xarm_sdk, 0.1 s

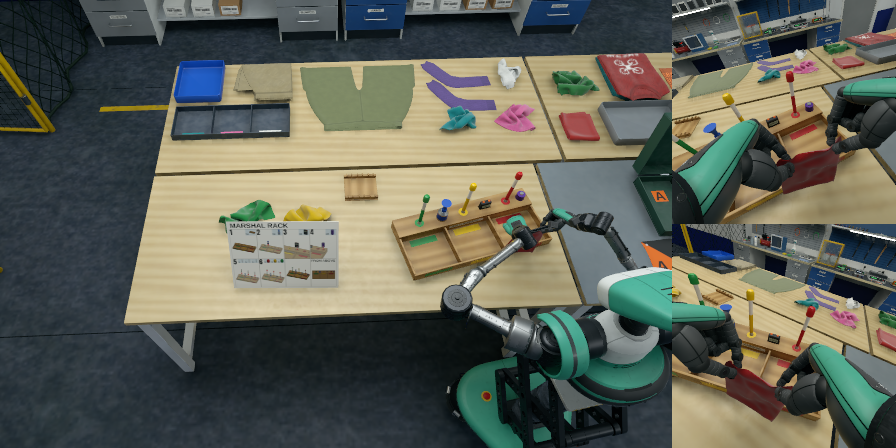R 499 -29 230, 0 42 -91, 100 1 0, 0, tips 14 39 123, 17 52 125, 7 45 63, -11 43 56, -22 42 51. L 499 57 228, 0 -43 -90, -100 0 0, 0, tips 16 -39 124, 16 -54 124, 7 -45 62, -11 -43 55, -22 -42 50. Base. Camera -251 929 1725, 52 -11 -84, -20 -98 0
right.set_servo_cartesian([499.2, -29.2, 229.5, 179.8, -25.0, 90.5])
right.set_gripper_position(0)
right.move_thumb(14.4, 39.2, 123.4)
right.move_index(16.7, 52.1, 124.6)
right.move_middle(6.6, 45.0, 62.6)
right.move_ring(-10.6, 43.2, 55.7)
right.move_little(-21.9, 41.7, 50.8)
left.set_servo_cartesian([498.8, 57.4, 228.4, 180.0, -25.2, -89.7])
left.set_gripper_position(0)
left.move_thumb(16.4, -39.1, 123.5)
left.move_index(16.5, -53.7, 124.5)
left.move_middle(6.9, -44.9, 62.0)
left.move_ring(-10.6, -43.3, 55.3)
left.move_little(-22.1, -42.2, 50.4)
base.move(0.0, 0.0, 0.0)

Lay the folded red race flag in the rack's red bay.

right.set_servo_cartesian([499.0, -29.4, 229.7, 179.7, -25.0, 90.5])
right.move_thumb(20.5, 73.0, 105.4)
right.move_index(23.8, 20.5, 105.0)
right.move_middle(6.6, 45.0, 62.5)
right.move_ring(-10.7, 42.8, 55.7)
right.move_little(-21.2, 41.2, 51.3)
left.set_servo_cartesian([498.6, 57.3, 228.6, 180.0, -25.2, -89.7])
left.move_thumb(16.8, -54.0, 117.8)
left.move_index(18.7, -40.3, 119.1)
left.move_middle(6.8, -45.1, 61.8)
left.move_ring(-10.8, -43.5, 55.0)
left.move_little(-22.2, -42.0, 51.0)
base.move(3.8, -4.4, 0.2)
